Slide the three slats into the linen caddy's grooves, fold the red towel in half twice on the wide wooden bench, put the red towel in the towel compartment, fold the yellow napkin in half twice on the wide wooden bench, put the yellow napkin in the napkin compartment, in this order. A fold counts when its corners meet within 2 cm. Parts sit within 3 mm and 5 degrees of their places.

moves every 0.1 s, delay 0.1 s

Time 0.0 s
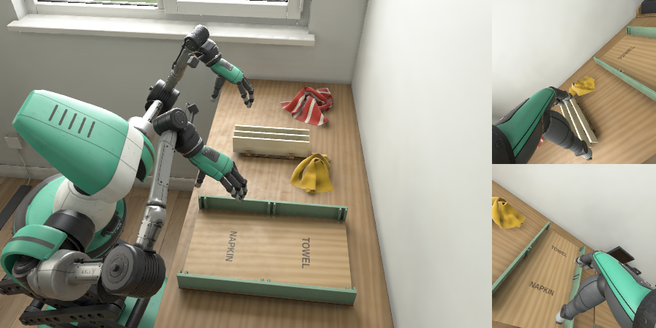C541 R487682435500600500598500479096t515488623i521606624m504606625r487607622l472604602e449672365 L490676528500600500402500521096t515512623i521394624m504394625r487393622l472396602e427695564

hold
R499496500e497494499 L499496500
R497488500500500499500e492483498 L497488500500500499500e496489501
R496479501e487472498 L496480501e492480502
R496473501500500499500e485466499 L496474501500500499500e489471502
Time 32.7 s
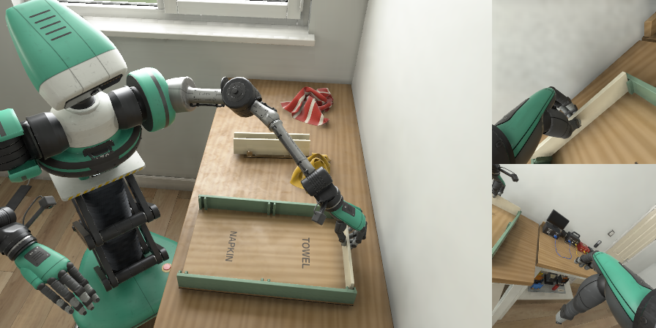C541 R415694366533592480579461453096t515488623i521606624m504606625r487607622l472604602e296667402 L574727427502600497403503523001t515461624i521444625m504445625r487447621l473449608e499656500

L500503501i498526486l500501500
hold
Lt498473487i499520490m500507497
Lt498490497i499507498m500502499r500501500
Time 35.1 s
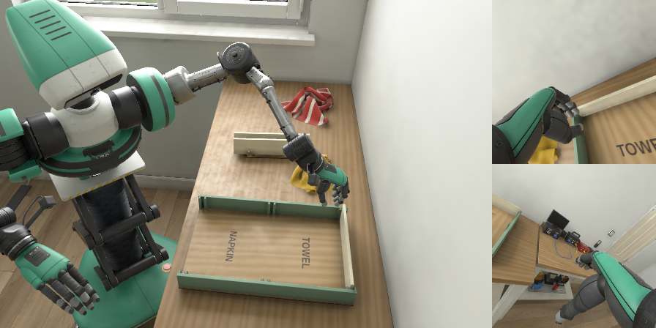C541 R415694366533592480579461453096t515488623i521606624m504606625r487607622l472604602e296667402 L562712457503600498402502482019t515471625i521437626m504436625r487436622l472434609e498641527

L484499546501482501500
L484499546501483501500
L484500544501483501500
L485500543501482501500t500499500
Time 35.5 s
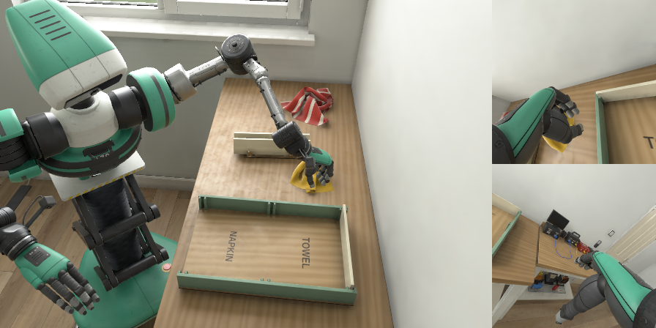C541 R415694366533592480579461453096t515488623i521606624m504606625r487607622l472604602e296667402 L555711476503600498410502457019t515471625i521437626m504436625r487436622l472434609e496643542

L485500544501482501500
L484500546501482501500e493517533
L483499546501482501500e491516532
L483499544501482501500e487501526
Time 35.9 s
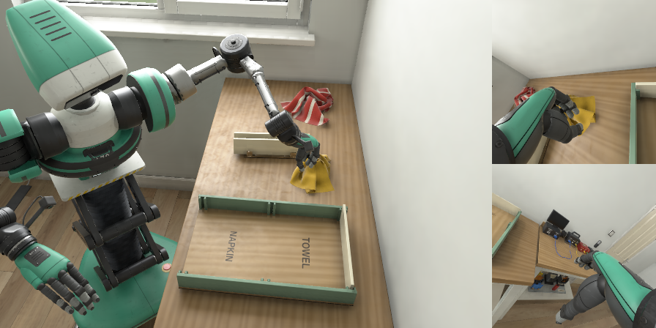C541 R415694366533592480579461453096t515488623i521606624m504606625r487607622l472604602e296668402 L548711495502600499424501435019t515470625i521437626m504436625r487436622l472434609e493650557

L483498544501482501500e482484521
L482498546501482501500
L483498546501482501500
L484499545501482502500m500501500
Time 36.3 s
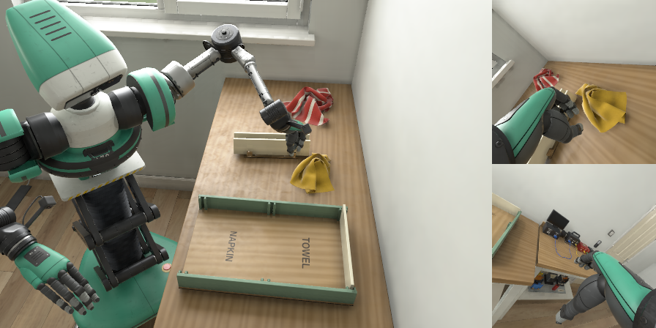C541 R414694366533592480579461453096t515488623i521606624m504606625r487607622l472604602e296668402 L539710516502600499446500416019t515470625i521437626m504436625r487436622l472434609e484642566

L484500545501482502500
L484499545501482501500
L483497545501482501500
L482497545501482501500
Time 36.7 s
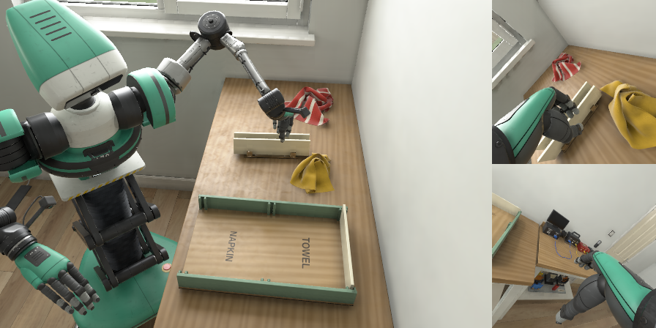C541 R415694366533592480579461453096t515488623i521606624m504606625r487607622l472604602e296668402 L532710535501600499470500405018t515470625i521437626m504437625r487436622l472434609e473634571

L483498545501482501500
L485503541501484501500
L490516528501489501500
L495526515500493500500
